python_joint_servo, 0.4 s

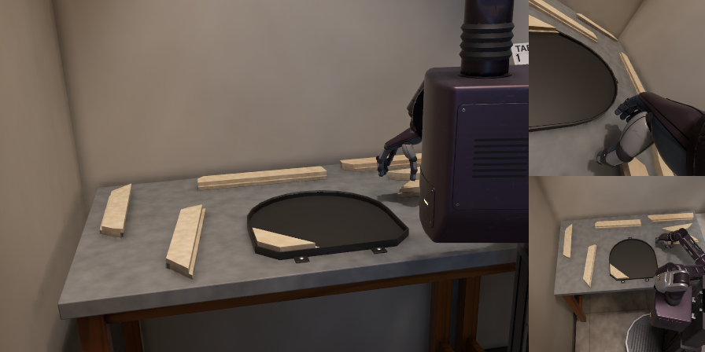R joints -60 21 85 123 76 -73 -9, 101 -510 83, 2 2 -100, 88 -48 1, 62, tips 13 2 105, 17 77 106, 3 76 105, -11 77 102, -23 79 90. Torso joints 654. Base. Camera 253 804 527, 12 -94 -32, -99 -11 -5
arm.servo_j([-1.047, 0.366, 1.479, 2.140, 1.332, -1.273, -0.162])
arm.gripper.move(0.062)
arm.move_thumb(0.013, 0.002, 0.105)
arm.move_index(0.017, 0.077, 0.106)
arm.move_middle(0.003, 0.076, 0.105)
arm.move_ring(-0.011, 0.077, 0.102)
arm.move_little(-0.023, 0.079, 0.090)
torso.move(0.654)
base.move(0.000, 0.000, 0.000)

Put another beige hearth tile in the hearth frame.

arm.servo_j([-1.061, 0.342, 1.546, 2.030, 1.218, -1.264, -0.013])
arm.move_ring(-0.011, 0.078, 0.102)
